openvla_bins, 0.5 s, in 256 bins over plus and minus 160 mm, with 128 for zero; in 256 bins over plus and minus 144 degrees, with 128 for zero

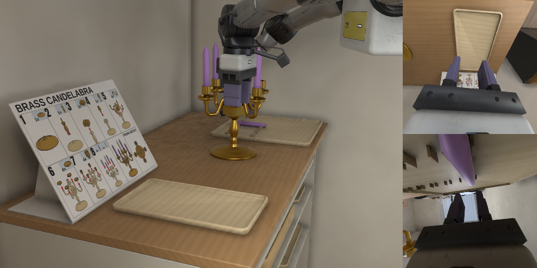R 212 -88 1831, 71 70 -11, 37 -24 90, 27. L 82 -80 1021, -2 96 26, -48 22 -85, 38. Base. Camera 1321, 1 -97 -26

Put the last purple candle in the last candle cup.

130 155 139 128 128 128 72 128 128 128 128 128 128 103 128 128 128
